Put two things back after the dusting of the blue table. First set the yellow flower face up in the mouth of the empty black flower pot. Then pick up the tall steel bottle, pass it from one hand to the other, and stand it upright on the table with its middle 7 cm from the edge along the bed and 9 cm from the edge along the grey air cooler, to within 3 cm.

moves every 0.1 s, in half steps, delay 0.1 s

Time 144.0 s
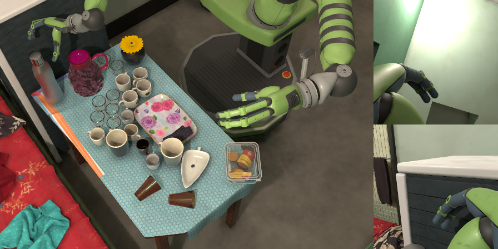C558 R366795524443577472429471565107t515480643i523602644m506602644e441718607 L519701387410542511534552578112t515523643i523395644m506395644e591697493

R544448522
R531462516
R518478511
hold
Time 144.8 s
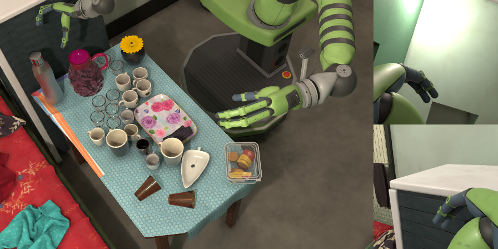C558 R373786527443578473429471565107t515480643i523602644m506602644e444711611 L519701387410542511534552578112t515523643i523395644m506395644e591697493

R499500504
hold
hold
R499498504
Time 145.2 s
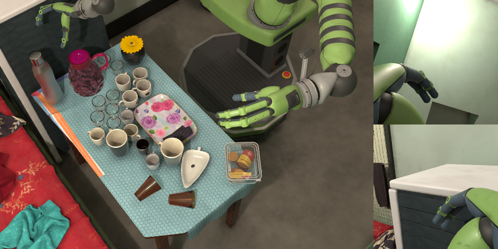C558 R373786527443578473429471565107t515480643i523602644m506602644e444711611 L519701387410542511534552578112t515523643i523395644m506395644e591697493

hold
hold
hold
hold
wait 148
done
